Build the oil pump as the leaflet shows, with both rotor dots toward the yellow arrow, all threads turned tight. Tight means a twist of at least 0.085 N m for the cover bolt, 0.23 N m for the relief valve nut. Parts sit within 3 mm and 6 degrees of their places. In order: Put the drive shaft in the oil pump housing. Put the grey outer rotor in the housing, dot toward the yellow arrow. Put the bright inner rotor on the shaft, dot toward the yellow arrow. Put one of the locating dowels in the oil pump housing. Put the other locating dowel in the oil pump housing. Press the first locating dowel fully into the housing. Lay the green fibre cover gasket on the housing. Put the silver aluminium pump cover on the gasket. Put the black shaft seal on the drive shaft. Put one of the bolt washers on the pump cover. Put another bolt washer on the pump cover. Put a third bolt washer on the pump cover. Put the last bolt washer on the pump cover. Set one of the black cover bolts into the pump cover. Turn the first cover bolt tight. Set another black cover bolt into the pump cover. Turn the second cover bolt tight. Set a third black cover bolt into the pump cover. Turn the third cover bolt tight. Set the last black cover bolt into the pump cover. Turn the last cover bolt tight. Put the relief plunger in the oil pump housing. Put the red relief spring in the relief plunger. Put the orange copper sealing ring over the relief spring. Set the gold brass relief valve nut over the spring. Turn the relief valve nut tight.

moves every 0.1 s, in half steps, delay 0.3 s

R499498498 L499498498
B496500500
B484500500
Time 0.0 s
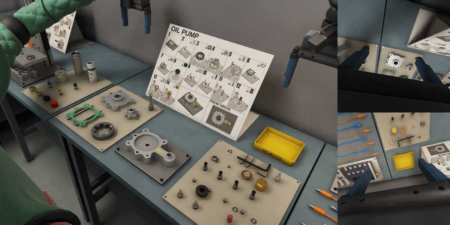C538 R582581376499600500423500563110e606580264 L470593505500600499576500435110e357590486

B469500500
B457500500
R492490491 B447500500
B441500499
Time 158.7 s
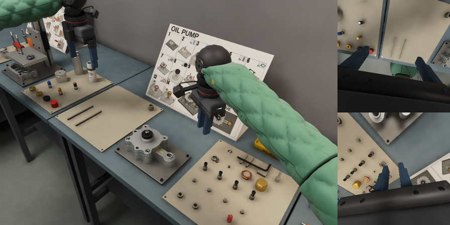C538 R531628399499600500454500589023e573588279 L428606458499600499576500435110e308584446

R563512498501464498500
R553532497500472500497
R534554497500482500500
R520570497e499532502
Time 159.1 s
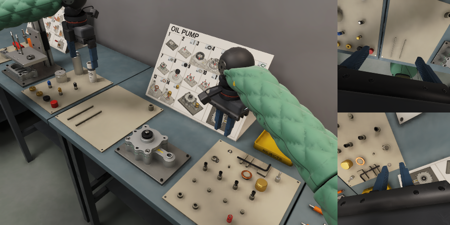C538 R545630398499600500431500572027e574590275 L428606458499600499576500435110e308584446

R506568500
R499552498
R497530497
R499510496
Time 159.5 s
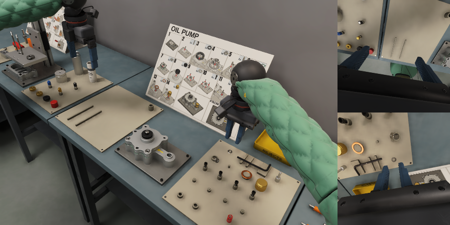C538 R551642398499600499423500564024e574595274 L428607458499600499576500435110e308585446

R501502496
hold
hold
hold
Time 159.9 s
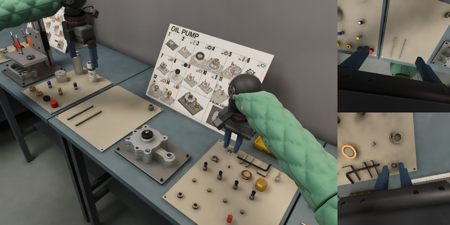C538 R551648398500600499423500564024e574597273 L428606458499600499576500435110e308585446

hold
R499500498502498501503
R498502499
R500504500
R500504500500500500497
R501504498
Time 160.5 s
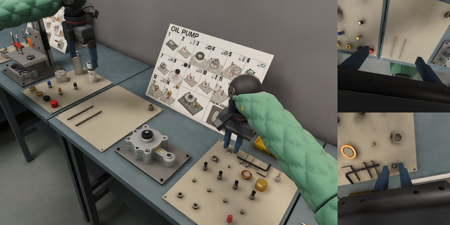C538 R551648398499600500423499563027e574597273 L428606458499600499576500435110e308585446

R501504498500500500497
R501504498
R499504498
R499502498
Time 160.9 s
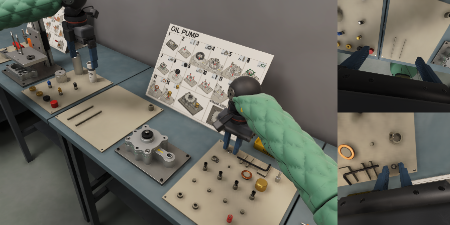C538 R551650399499600500423499563020e574598273 L428606458499600499576500435110e308585446

R501502498
R501502498
R501502498
R499502498
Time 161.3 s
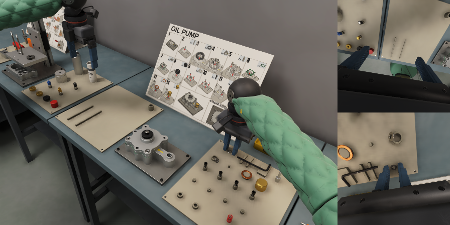C538 R551651399499600500423499563020e574598273 L428606458499600499576500435110e308585446

R501498498
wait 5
R499498498
hold
R499498498500500500497
R499498498500500500508
hold
R501498496502500501508
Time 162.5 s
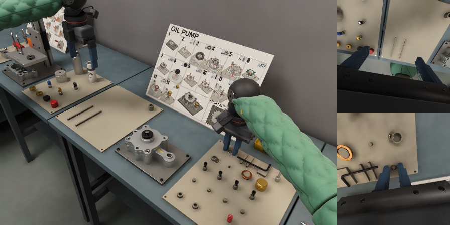C538 R551651399500600500423500563020e574599274 L428606458499600499576500435110e308585446

R501498496
R501498496500500500508
R499498498500500500508
R499498498500500500508
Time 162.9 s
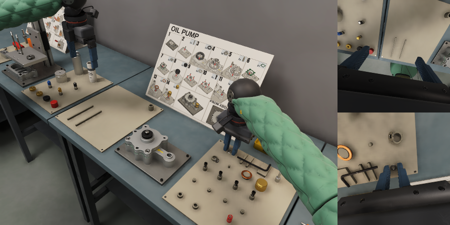C538 R551651399499600501423499563017e574599273 L428606458499600499576500435110e308585446

R499498498500500500508
R501498498500500500508
hold
hold
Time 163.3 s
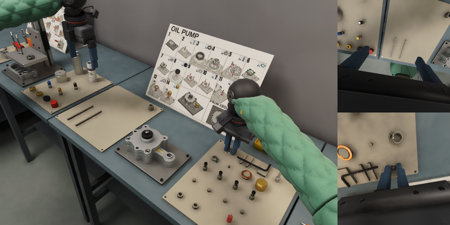C538 R551651399500600500422500563014e574599273 L428606458499600499576500435110e308585446

hold
hold
R499500498
hold
R499498498
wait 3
R501496498
R501490498
R501484498
R501480498
R501482496
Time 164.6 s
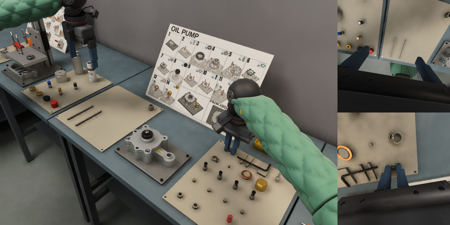C538 R551651399500600500422500563014e574598273 L428606458499600499576500435110e308585446

R501486498
hold
hold
hold
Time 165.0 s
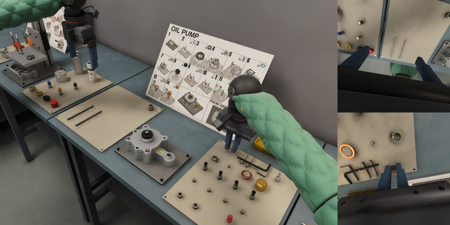C538 R551648399500600500422500563014e574597273 L428606458499600499576500435110e308585446

R499490498
R497478497
R494460498
R490446499
